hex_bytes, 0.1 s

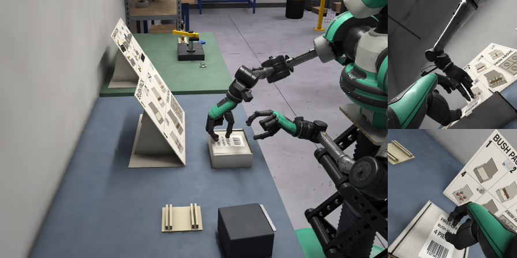R 94 639 1167, 13 99 1, -99 13 -6, 23, tips 15 30 124, 25 69 126, 6 66 125, -10 40 67, -21 39 59. L 201 616 1165, -90 42 -11, 43 90 -4, 46, tips 15 -17 124, 24 -77 125, 6 -78 126, -10 -40 66, -22 -39 60. Base. Camera 717, 0 47 89, 100 1 0

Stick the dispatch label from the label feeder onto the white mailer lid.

7FE7958107827FD801C5F8008008007F67D58018008008008008008008008008006F08177977EE83B7FC611800800800800800800800800800800800800800800800800800800
